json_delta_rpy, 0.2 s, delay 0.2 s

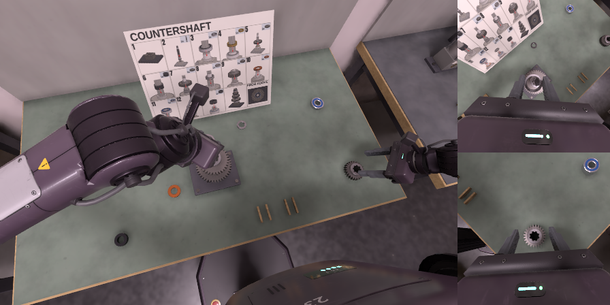R 310 -390 932, 34 37 -87, 74 -67 0, 63. L 426 75 1105, 34 -37 -87, -74 -67 0, 36. Base. Camera 222 103 1577, 33 -13 -94, -26 -96 5

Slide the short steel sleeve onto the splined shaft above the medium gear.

{"left": {"position": {"x": -0.4, "y": -0.4, "z": -3.7}, "grip": 0.24}}
